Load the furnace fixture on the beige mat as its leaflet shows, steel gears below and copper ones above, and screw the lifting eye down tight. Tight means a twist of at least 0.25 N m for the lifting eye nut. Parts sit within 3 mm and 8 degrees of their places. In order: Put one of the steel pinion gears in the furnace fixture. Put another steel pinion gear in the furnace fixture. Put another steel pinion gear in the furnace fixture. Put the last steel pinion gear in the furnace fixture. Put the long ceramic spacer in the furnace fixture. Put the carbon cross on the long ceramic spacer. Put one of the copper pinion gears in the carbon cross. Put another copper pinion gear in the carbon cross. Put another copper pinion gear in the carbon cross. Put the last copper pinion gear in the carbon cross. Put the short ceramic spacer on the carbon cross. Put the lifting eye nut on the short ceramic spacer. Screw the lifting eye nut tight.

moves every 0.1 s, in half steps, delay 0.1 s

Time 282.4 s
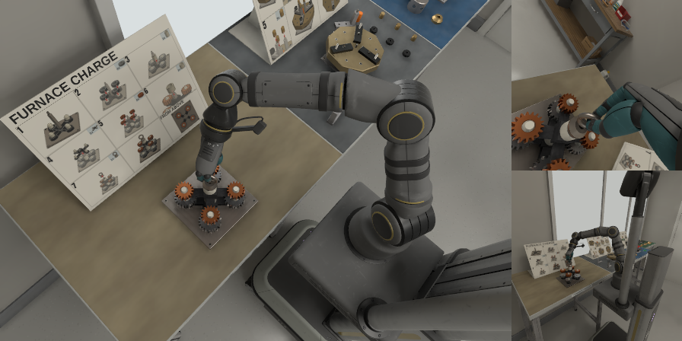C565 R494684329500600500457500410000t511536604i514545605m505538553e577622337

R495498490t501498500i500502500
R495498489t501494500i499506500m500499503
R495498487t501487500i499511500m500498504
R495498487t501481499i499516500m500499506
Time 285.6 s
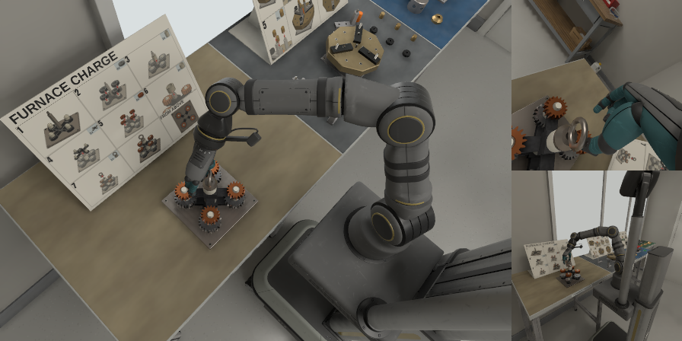C565 R490684325500600500446499416028t506511604i513567605m505536562e577621335

R519500490t508496500
R515500488500504500500t508498501
R511500489t508500501
Rt507502501
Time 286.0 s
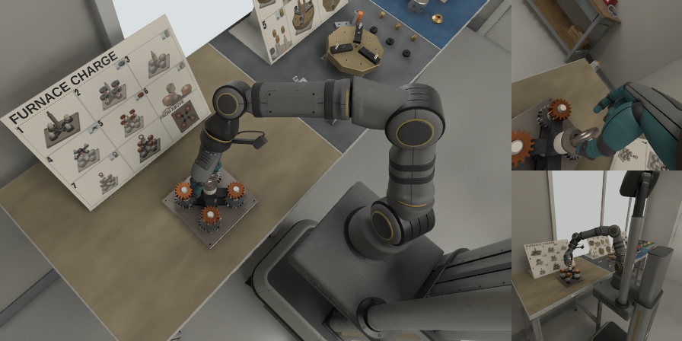C565 R492685324499600500444499417034t510506604i513567605m505536562e579619332

Rt506504500
Rt505506500
Rt504507500
Rt503507500
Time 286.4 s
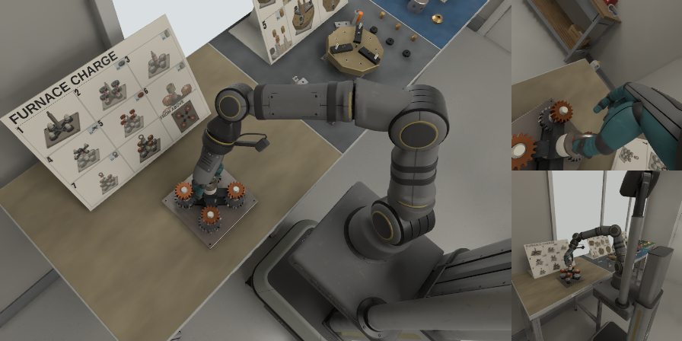C565 R493685323499600500444500417033t514506604i513567605m505536562e580618331

Rt503507500
R499496492500504498500t502507500
R498494484500506498500t502507500
R496494480t501507500
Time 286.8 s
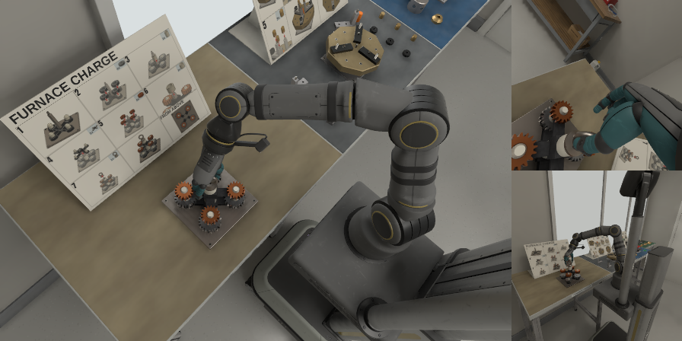C565 R493685323500600500443500418031t515508605i513567605m505536562e580618331

R492496479498506500500t501507500
R488496481t500507500
R484498484500504500500t500507499
R481498490500504500500
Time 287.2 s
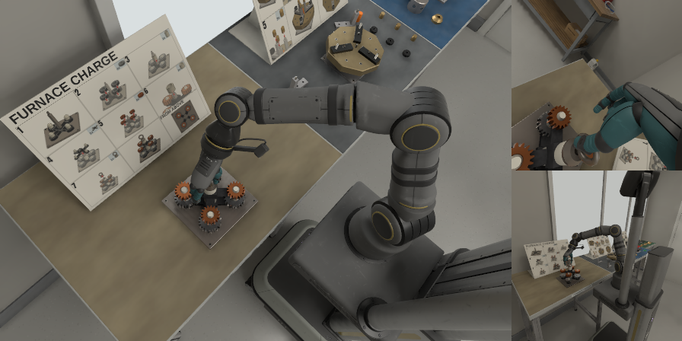C565 R493684320500600499441500420029t515510605i513567605m505536562e580618330

R477500496500504500500t499507499
R476500503500504500500t497505500
R479500510t496503500
R482502516t495500500
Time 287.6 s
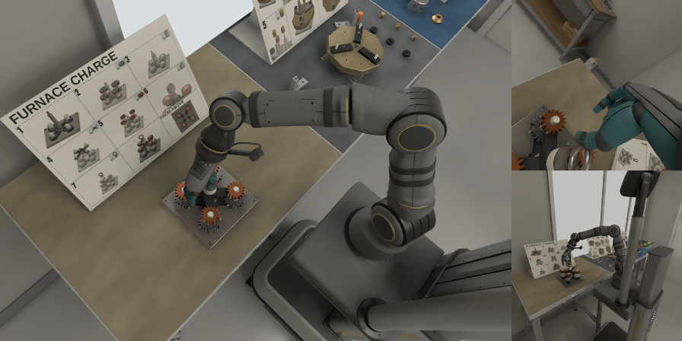C565 R489684319500600500439500421023t517517604i513567605m505536562e577619331

R486500520t494498500
R490500523t493496500
R495500525t493495500
R501500524t494493500
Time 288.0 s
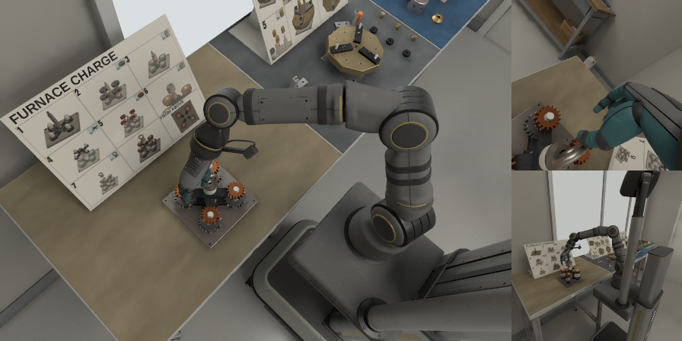C565 R487684320501600500438500421021t515518604i513567605m505536562e576620332

R507502523t495492500
R513502523t496491500
R518502520t498490500
R522502516t499489500
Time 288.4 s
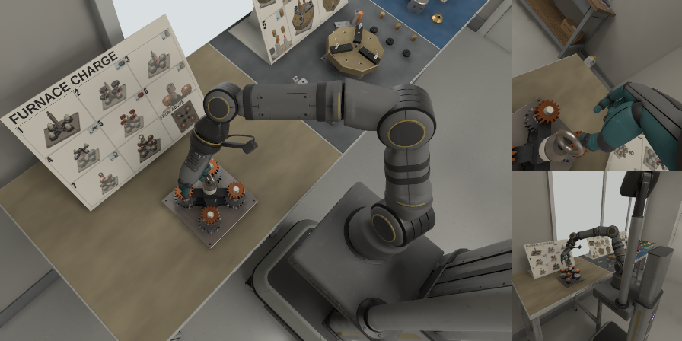C565 R487684323500600500438500421022t510517604i513567605m505536562e576620333

R523502510t502489500
R524500501
R524500495t505494501
R521500488t507496501
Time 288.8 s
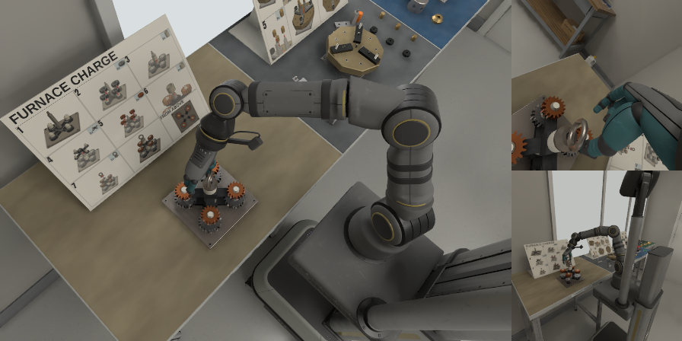C565 R490684325500600500438500421031t507508604i513567605m505536562e578619333

R517500486t508498501
R512500483t508501501
R508498479t508503500
R504498477t507505500
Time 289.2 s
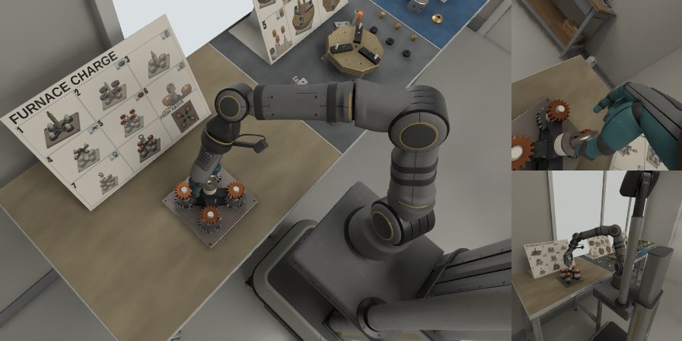C565 R492684323500600500439500421035t510504604i513567605m505536562e580618330

R498500478t507506500
R492500481t506507500
R486500483t504508500
R483500490t502509500
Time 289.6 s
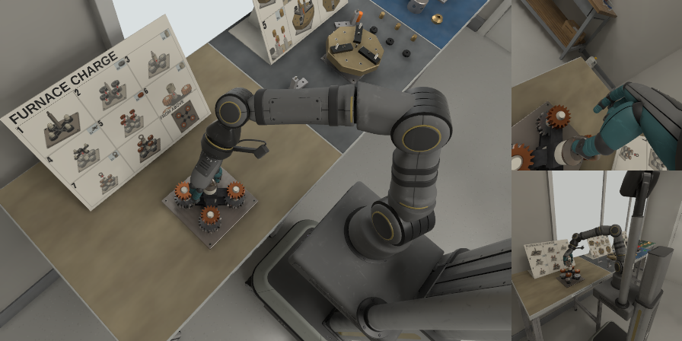C565 R492685320500600500439500421034t516505604i513567605m505536562e580618330

R479500494t500510500
R480500500t498510500
R481500506t497509500
R481500512t495507499
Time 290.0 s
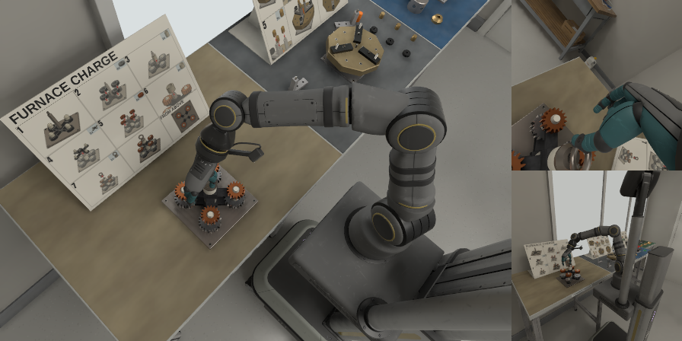C565 R490685319501600500438500421028t519511605i513567605m505536562e578619331

R486500516t494504499
R490500521t492501500
R494500523t492497500
R496500521t493495500
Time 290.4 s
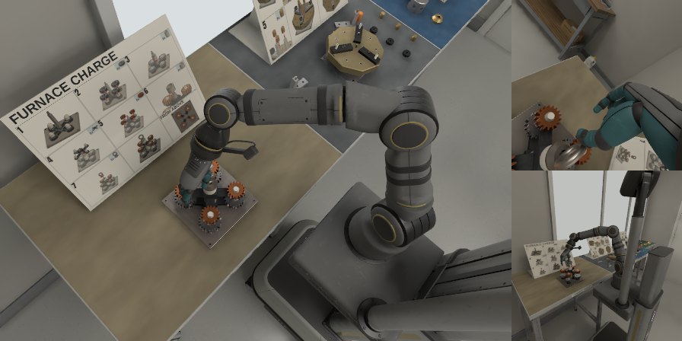C565 R487684320501600500438500421020t517519604i513567605m505536562e576620332

Rt494493500
Rt495491500
Rt496490500
Rt497490500
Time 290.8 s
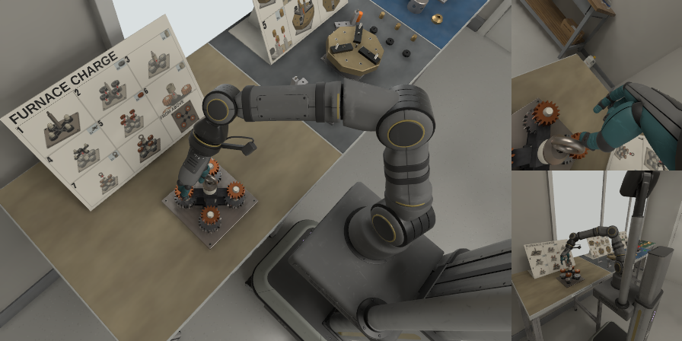C565 R486684322500600500438500421022t511517604i513567605m505536562e576621333

Rt498490501
Rt500491501
R507502511t501492500
R512502519500498502500
